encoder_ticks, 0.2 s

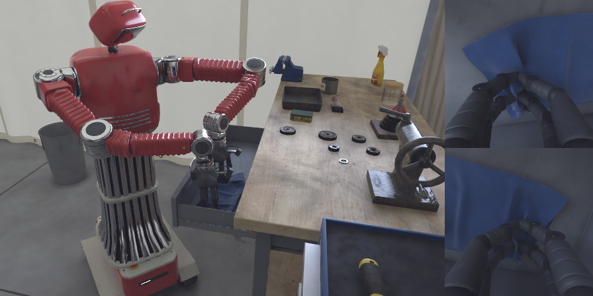R joints 79 -8 -80 57 67 -83 96, 575 140 21, 7 10 -99, 84 -55 0, 0, tips 18 -4 148, 18 6 149, -18 4 146, -18 -13 147. L joints 101 54 -114 120 -106 72 14, 454 260 21, 9 7 -99, 57 -82 -1, 0, tips 18 5 147, 18 -5 148, -18 -10 147, -18 5 148. Torso joints 329. Camera 1447 -352 744, -76 47 -45, 52 85 1
2950,1955,1141,2693,2808,1098,3143,0,18,-4,148,18,6,149,-18,4,146,-18,-13,147,3198,2664,748,3415,839,2872,2209,0,18,5,147,18,-5,148,-18,-10,147,-18,5,148,329

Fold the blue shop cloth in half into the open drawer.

2946,1959,1142,2696,2806,1104,3148,0,18,14,138,18,-22,133,-18,-18,134,-18,11,136,3194,2671,747,3415,833,2863,2205,0,18,-13,137,18,23,132,-18,17,133,-18,-23,132,329
